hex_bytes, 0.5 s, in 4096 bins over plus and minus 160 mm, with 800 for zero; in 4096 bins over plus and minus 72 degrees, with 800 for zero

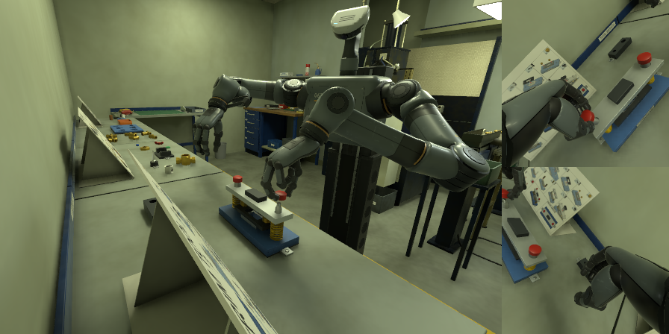R -127 196 779, 0 100 -1, -53 -1 -85, 35, tips 16 21 124, 26 73 125, 6 73 124, -13 40 67. L 76 230 526, 0 100 0, 95 0 32, 20, tips 17 -30 123, 25 -66 124, 6 -66 124, -13 -42 56. Base. Camera 1232, 1 31 95, 100 -2 0

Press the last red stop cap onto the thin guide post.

800800800800800800A218008008008008008008008008008008008008227F7828800800800F3C800800800800800800800800800800800800800800800
